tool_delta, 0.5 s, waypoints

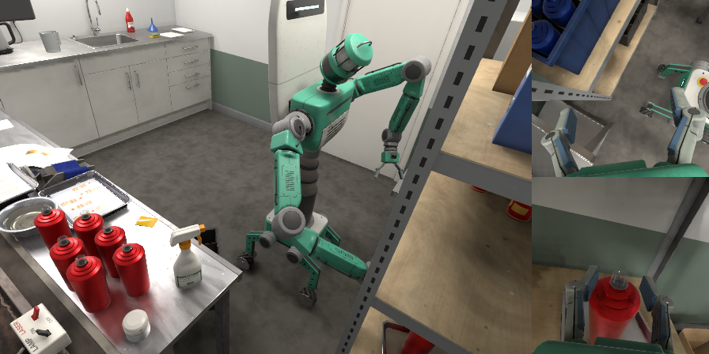R 581 907 543, 73 17 -66, -67 0 -74, 60. L 684 864 1288, 1 85 -53, -100 0 -3, 116. Base. Camera 1622, 4 57 82, 100 -7 0

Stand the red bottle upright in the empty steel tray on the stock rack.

R494500402500500500556 L500500500500500500501 B500500500
